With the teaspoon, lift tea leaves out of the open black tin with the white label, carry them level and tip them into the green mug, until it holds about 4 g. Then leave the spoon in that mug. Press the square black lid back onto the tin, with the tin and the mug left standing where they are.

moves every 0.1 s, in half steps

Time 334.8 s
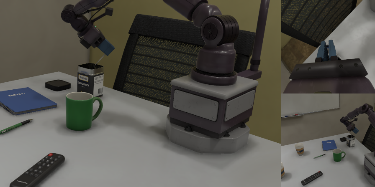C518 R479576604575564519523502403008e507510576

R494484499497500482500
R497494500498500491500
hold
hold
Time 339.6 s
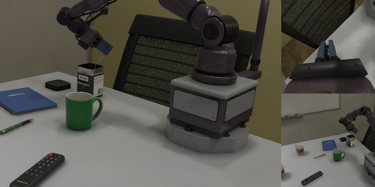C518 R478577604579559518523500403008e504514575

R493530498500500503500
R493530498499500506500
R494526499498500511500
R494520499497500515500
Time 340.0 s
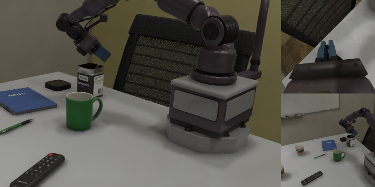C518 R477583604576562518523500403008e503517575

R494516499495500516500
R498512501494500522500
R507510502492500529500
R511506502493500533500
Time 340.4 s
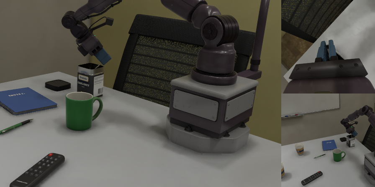C518 R477586604565575515523500403008e508512578

R512504503492500536500
R512504503491500534500
R514504505491500534500
R512504503491500534500
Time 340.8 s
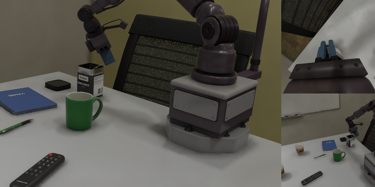C518 R480587605543590511523500403008e519503582

R512504503491500534500
R514506505491502532500
R515506503490502530500
R517504502486502528500
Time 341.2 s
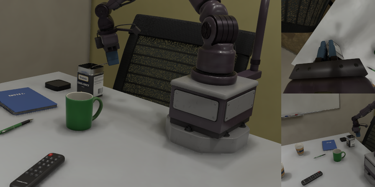C518 R483588605520598504522499403008e531497585

R519502505485502527500
R518502504491502527500
R514504502497500530500
R510504503504498532500
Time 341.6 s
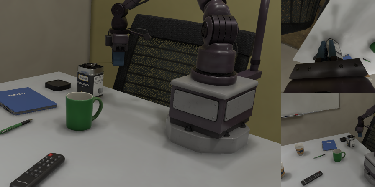C518 R486589606499600497522497403008e543495587

R505504504508498534500
R501508502503498533500
R498512501494498535500
R494514499488498534500
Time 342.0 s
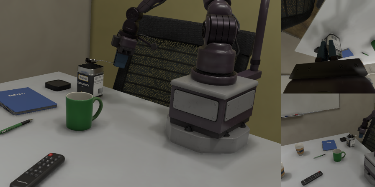C518 R487591607474596498523505403008e553495588

R490512497485500534500e548536526
R490510497486500528500e535530519
R493508498490500520500e529528515
R497504500494500512500e517518509
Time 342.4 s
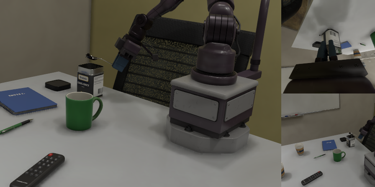C518 R485593606454588490523500403008e562502593

Re507506502
hold
hold
hold
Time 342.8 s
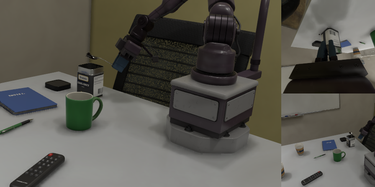C518 R485593606452587489523500403008e563503593

hold
hold
hold
hold
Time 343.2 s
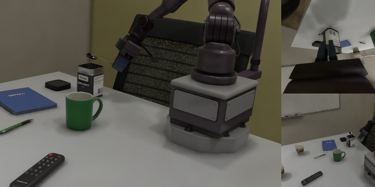C518 R485593606453587489523500403008e563503593

hold
R499500496500498500500
R500500490502496499500
R499500483502492499500e491490494
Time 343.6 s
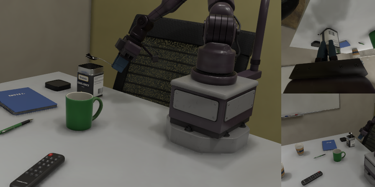C518 R485593605453588488525500403008e562502593

R501500474502488499500e488488494
R501500464500482497500e484486492
R499500456500478497500e480484490
R497500447502476496500e480486490
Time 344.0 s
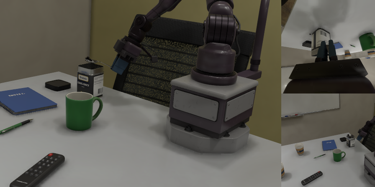C518 R485593596457589483538501408008e559499591

R495498441502474496500
R493498438502472496500
R493500438502470496500
R492500436502470496500
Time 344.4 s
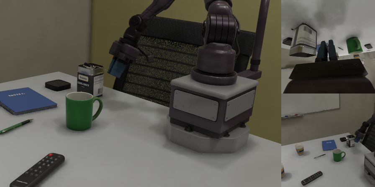C518 R483593583464590476557501418008e555497590

R492498436501472494500
R490498434501472494500
R488498434502472496500
R486500432502472496500
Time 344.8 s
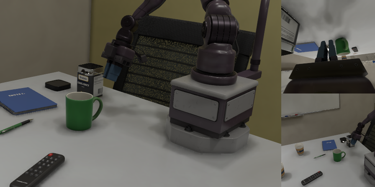C518 R481593569473592471573499432008e547495587

R485500434502472496500
R485500434502472496500
R487502440504476495500
R491512459510484493500
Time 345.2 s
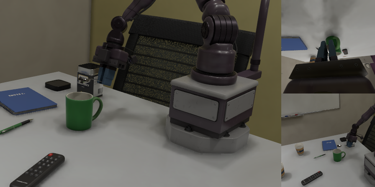C518 R478593555483594469585498447008e537494584

R495518481516490491500
R499506496522496486500
R502490503529500483500
R502478503534500482500
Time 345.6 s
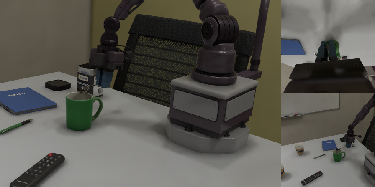C518 R478594554494599487586498449008e527488574

R500474500533500480500
R499472498531500481500
R498472497531500481500
R495472494533500480500
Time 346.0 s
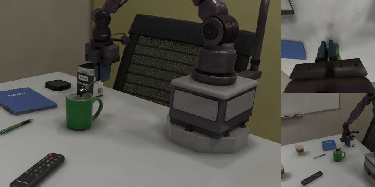C518 R477588554509599511586498448008e521482560

R496472491533500480500
R494472489533500480500
R493474488531500481500
R492476486531500481500
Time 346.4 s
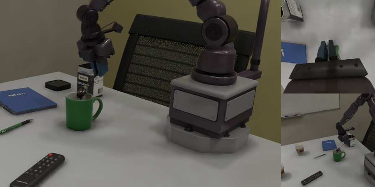C518 R476582551523591534585498448008e515482550

R491478484534500482500
R488478481534500482500
R489480478531500481500
R487482477531500481500
